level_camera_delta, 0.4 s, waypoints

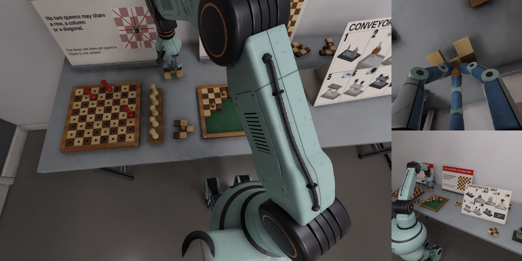R -101 563 515, -1 100 0, -71 -1 71, 9, tips 0 -15 147, 10 7 147, -9 5 146. Base. Head -5 69. Camera 627, 0 93 36, 100 0 0

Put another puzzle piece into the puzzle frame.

R512474478500484500491t500509496i492490494m507495496 B500500500
